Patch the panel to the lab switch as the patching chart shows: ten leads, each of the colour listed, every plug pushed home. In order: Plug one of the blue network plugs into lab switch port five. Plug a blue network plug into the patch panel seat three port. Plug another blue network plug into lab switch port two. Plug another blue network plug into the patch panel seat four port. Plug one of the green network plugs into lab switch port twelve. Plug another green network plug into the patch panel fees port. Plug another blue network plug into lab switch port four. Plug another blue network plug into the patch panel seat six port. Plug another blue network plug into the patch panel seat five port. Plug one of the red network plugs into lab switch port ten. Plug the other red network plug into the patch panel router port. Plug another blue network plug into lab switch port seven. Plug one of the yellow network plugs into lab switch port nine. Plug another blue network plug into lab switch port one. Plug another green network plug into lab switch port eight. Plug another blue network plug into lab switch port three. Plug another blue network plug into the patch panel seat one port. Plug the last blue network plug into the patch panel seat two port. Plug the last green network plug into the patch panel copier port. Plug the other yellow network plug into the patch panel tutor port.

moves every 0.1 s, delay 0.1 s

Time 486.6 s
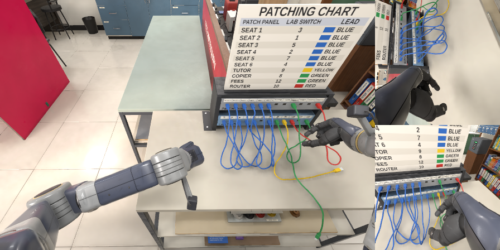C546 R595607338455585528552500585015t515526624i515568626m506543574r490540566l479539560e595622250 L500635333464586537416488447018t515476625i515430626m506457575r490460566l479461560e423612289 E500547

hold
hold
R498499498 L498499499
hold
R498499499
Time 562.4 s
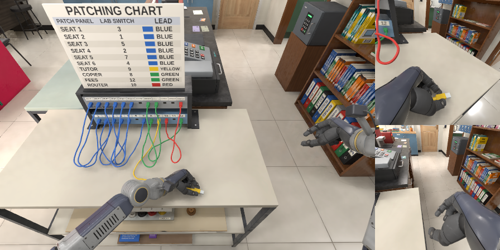C546 R594606338455585528552500585015t515526624i515568626m506543574r490540566l479539560e596622251 L510663322569570481473501404002t517467625i516442627m507457574r490460566l479461559e416626247 E500547

L500502497t501471487i505530484m500500497r500500497l501500497e507503495
L500498498t501470487i505531484m500500497r500500497e508504494
L499494498m500500497r500500497l501499498e507504494
L499490498t502474489i505528487m500500497r500500497l500500498e507503494
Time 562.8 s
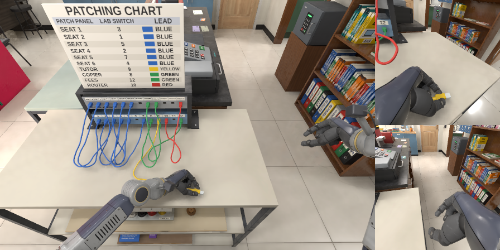C546 R594607338455585528552500585015t515526624i515568626m506543574r490540566l479539560e595622250 L510663322568570480472500404001t516465624i516443626m507457570r490460562l480461556e418627246 E500547

L499489499t501482494i503520492m500500497r500500497l500500498e507503495
L499493499t501486495i503516494m500500497l500500498e505502497
L500497499m500500497r500499497l500499498
L500499499m500500497l500499498
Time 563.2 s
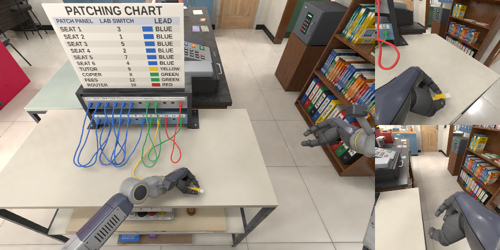C546 R594606338455585528552500585015t515526624i515568626m506543574r490540566l479539560e595622250 L510659322568571480472500404002t516466624i516443626m507456566r491460559l479460553e421628243 E500547

hold
Lm500499498r499499499l500499499
L499499499
L499493499501499500500e506502495
L498485498501498500500t502485495r500498499l500499499e511504489
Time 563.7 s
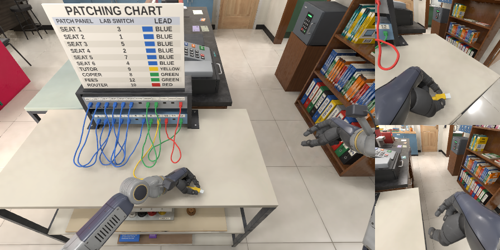C546 R594606338455585528552500585015t515526624i515568626m506543574r490540566l479539560e595622250 L510659322568571480472500404002t516466624i517443626m507456563r490459557l478459551e421628243 E500547

L496475496500494500500e512504485
L493467495499490501500e507502485
L493461495500487501500t503484495i502518494
L492461495500485501500t503481494i502521492
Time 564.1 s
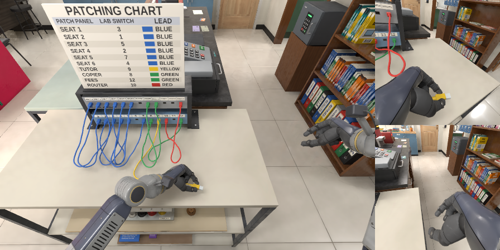C546 R594607338454585528552500585015t515526624i515568626m506543574r490540566l479539560e595622250 L508649321569571487481500402002t516466624i517443626m507455563r490457556l478458550e425629238 E500547

L491467499499483501500t503478492i503524490
L490473505499482500500t503475490i504526488
L488479510500482500500t503472489i505528487
L487485514500481501500t503474490i505526488
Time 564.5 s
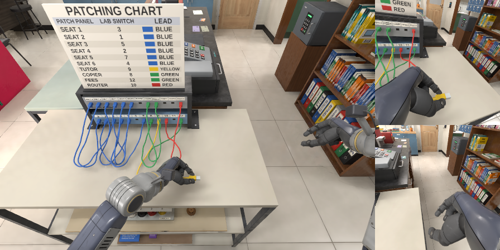C546 R594607338455585528552500585015t515526624i515568626m506543574r490540566l479539560e595622250 L505635322570572504506499400002t517466624i516443626m507455563r490457556l478458550e428630235 E500547

L487487515500481501500t502482494i503518493m500499499
L488488515500482500500t502485495i502516494
L487488514499482500500
L487488514499481501500
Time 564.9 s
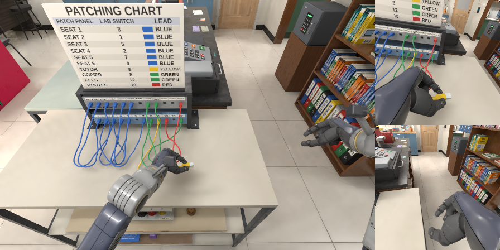C546 R594607338455585528552500585015t515526624i515568626m506543574r490540566l479539560e595622250 L499629329565572523534499406002t517466625i518443627m507455562r490457556l478458550e436632235 E500547

L487489514500481501500m500500501
L486490514500481501500t502482494i503519493
L486489513499481501500t502485495i503516494
L486489513499481500500t502482494i504519493
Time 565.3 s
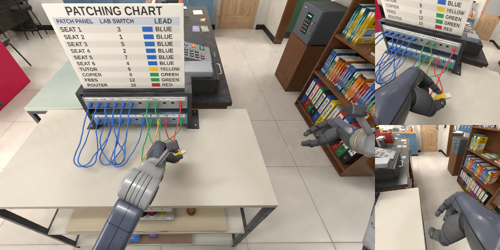C546 R594607338455585528552500585015t515526624i515568626m506543574r490540566l479539560e595622250 L493624337555573540559499420002t517466625i516443627m507454563r490457556l478458550e448634239 E500547

L486489514499481500500t501484494i503518493e540497509
L486489515499481501500t501481493i502521491
L486491515499481501500t502484495i501518493
L485491515500481501500t502485495i502516494
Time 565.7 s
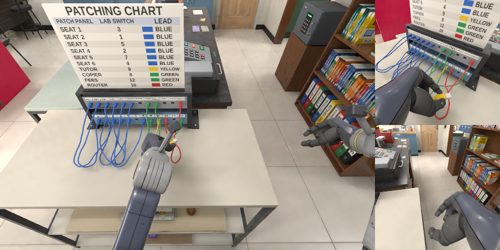C546 R594607338455585528552500585015t515526624i515568626m506543574r490540566l479539560e595622250 L486619344542574553580498440002t517466624i516443626m507454563r490457556l478458550e465632244 E500547

L485492515500481500500
L485494515499482500500i501516494
L486495516499482500500
L486495517500481500500
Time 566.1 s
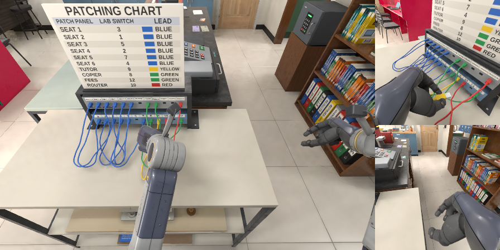C546 R594607338455585528552500585015t515526624i515568626m506543574r490540566l479539560e595622250 L479616351525575561594498465003t517466625i516443626m507454563r490457556l478458550e479628250 E500547

L485494518500481500500
L483494521500482500500
L478495526500484500500
L472497532499486500500
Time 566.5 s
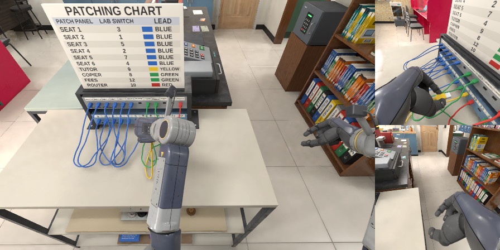C546 R594607338455585528552500585015t515526624i515568626m506543574r490540566l479539560e595622250 L472614360507575565600497492003t517466625i516443626m507454563r490457556l478458550e489620260 E500547

L467500536500490499500
L465503538500493499500t501483495i503517494
L468508536t501480493i503520492e496486530
L474512533501499500500t501478492i504523491e493489524
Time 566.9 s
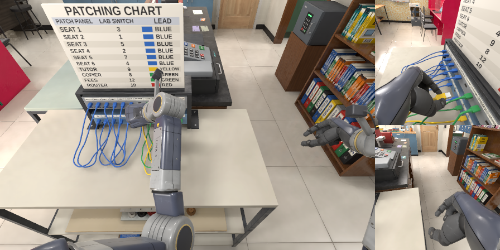C546 R594607338455585528552500585015t515526624i515568626m506543574r490540566l479539560e595622250 L458614376496576565600497509003t517466625i516443626m507454563r490457556l478458550e491612275 E500547

L484515528t502475490i505526488
L492516523t502473489i506529487
L497512515t503470487i506531485
L499507509
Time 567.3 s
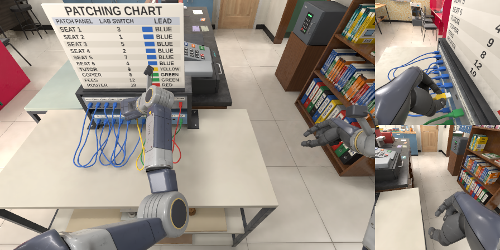C546 R594607338455585528552500585015t515526624i515568626m506543574r490540566l479539560e595622250 L450620389495576565599497511002t517466625i516443626m507454563r490457556l478458550e488608284 E500547

Lt502473489i505527487
Lt501481493i504520492m500500499
Lt501485495i503516494
hold
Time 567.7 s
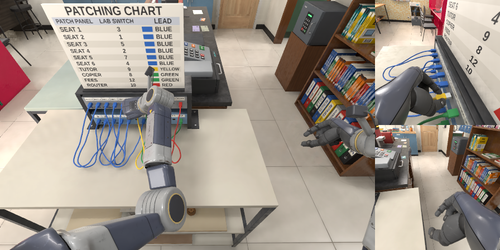C546 R594607338454585528552500585015t515526624i515568626m506543574r490540566l479539560e595622250 L450622391496576565599497510002t517466625i519443627m507454563r490457556l478458550e487608286 E500547

Lt503485495i496517493
Lt504485495i500517493m500500501
hold
Li503516494
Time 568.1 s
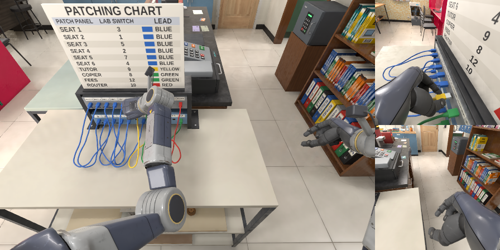C546 R594607338455585528552500585015t515526624i515568626m506543574r490540566l479539560e595622250 L450622391496576565599497510003t516466625i516443626m507454562r490457556l478458550e487608286 E500547

hold
hold
hold
Lt500485495
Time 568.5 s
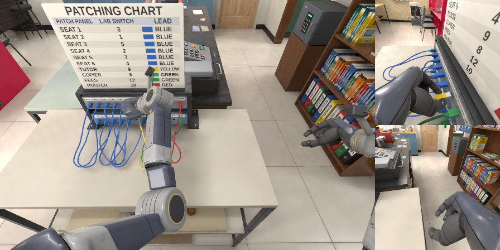C546 R594607338455585528552500585015t515526624i515568626m506543574r490540566l479539560e595622250 L450622391496576565599497510003t518466625i516443626m507454563r490457556l478458550e487608286 E500547

hold
hold
hold
hold
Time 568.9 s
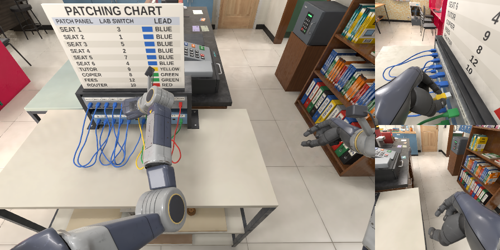C546 R594607338455585528552500585015t515526624i515568626m506543574r490540566l479539560e595622250 L450622391496576565599497510003t518466625i516443626m507454563r490457556l478458550e487608286 E500547

hold
hold
hold
hold
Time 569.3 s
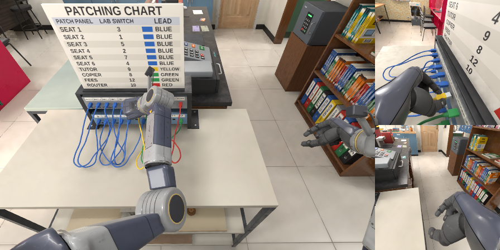C546 R594607338455585528552500585015t515526624i515568626m506543574r490540566l479539560e595622250 L450622391496576565599497510003t518466625i516443626m507454563r490457556l478458550e487608286 E500547

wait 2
L500500498498504505500
L501500498496508508500
L501500500497506506500t499485495
L500500502
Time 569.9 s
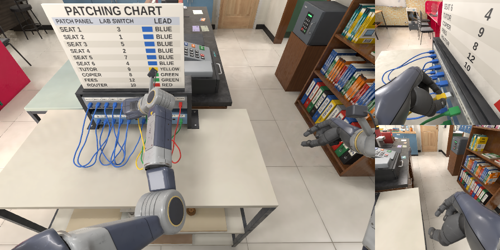C546 R594607338454585528552500585015t515526624i515568626m506543574r490540566l479539560e595622250 L451622391495577563600503504003t518466625i516443626m507454563r490457556l478458550e487609285 E500547

hold
L499499500
L499499499
hold
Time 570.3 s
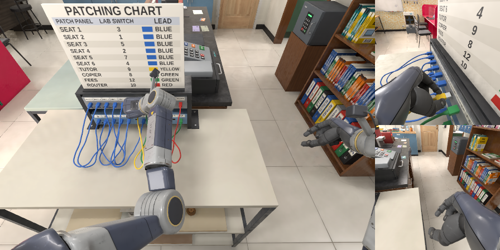C546 R594607338455585528552500585015t515526624i515568626m506543574r490540566l479539560e595622250 L451622392494578562600505503003t517466625i516443626m507454563r490457556l478458550e487609285 E500547

hold
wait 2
L498499499
L498499500
L499499502
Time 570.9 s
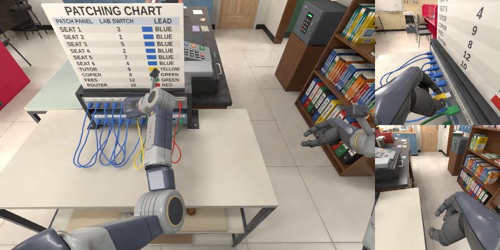C546 R594607338455585528552500585015t515526624i515568626m506543574r490540566l479539560e595622250 L451622392494578562600505503003t517466625i516443626m507454563r490457556l478458550e486609285 E500547

L500499503
L499499502
hold
Lt502482494i503519493
